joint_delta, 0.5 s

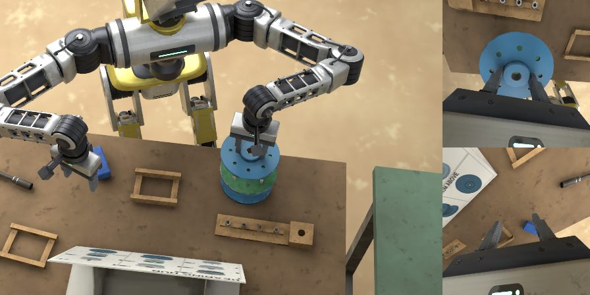R joints 88 67 -65 117 -79 111 -83, 363 -294 961, 0 0 -100, -72 -70 0, 65. L joints 100 39 -80 111 103 -102 43, 388 132 961, 0 0 -100, -50 -86 0, 53. Torso joints 304. Base. Camera 1249 -288 2466, -50 20 -84, 28 96 6

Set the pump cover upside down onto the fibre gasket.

R499501501502500499500500 L493502498503494504501490 B500500500
